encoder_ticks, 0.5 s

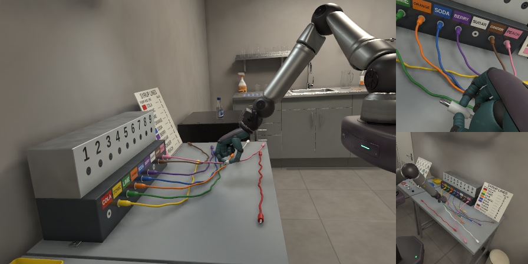R joints 80 59 42 112 -29 -4 -4, 465 -241 78, 13 31 -94, 93 -37 1, 4, tips 19 31 108, 18 56 110, 7 45 63, -10 42 56, -22 41 51. Torso joints 805. Base. Camera 486 750 416, 7 -97 -21, -100 -6 -7
2963,2715,2524,3318,1715,2005,1997,4,19,31,108,18,56,110,7,45,63,-10,42,56,-22,41,51,805,0,0,2048

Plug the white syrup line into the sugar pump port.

2694,2631,2314,3281,2007,1861,2132,0,19,45,98,23,37,96,7,44,64,-10,42,56,-21,41,51,805,0,0,2048
